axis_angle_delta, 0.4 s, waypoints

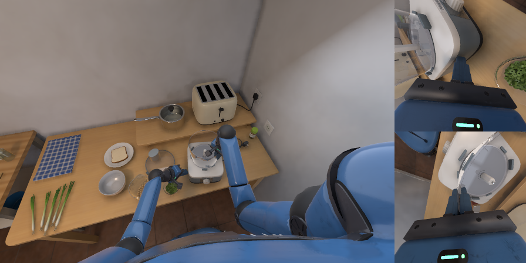R 478 -230 224, 6 5 -100, 83 55 8, 7. L 487 -43 95, 26 -66 -71, -24 67 -70, 0. Base. Camera 103 -17 981, 59 -15 -79, -25 -97 0

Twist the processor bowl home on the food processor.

right position: 0.3 -0.4 0.1; rotation: -0.01 0.04 1.00 2.9; gripper: 0.0
left position: -1.1 -1.3 -0.2; rotation: -0.21 0.12 0.97 3.0
base: 0.0 0.0 0.0
